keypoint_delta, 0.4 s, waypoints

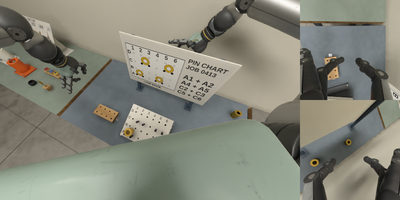R 176 392 489, -47 87 15, -55 -42 73, 70, tips 0 -44 145, 23 102 129, 0 43 146, -23 102 129. L -379 428 392, -10 93 34, 56 -23 80, 28, tips 0 23 145, 23 -99 132, 0 -22 146, -23 -103 129. Base. Camera 1511, 0 87 49, 100 0 0

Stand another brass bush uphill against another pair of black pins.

R553610471532496448538540480t500500500i500500500m500500500r500500500 L500500500503499504498501497t500501500i500496496m500499500r500500500 B500500500
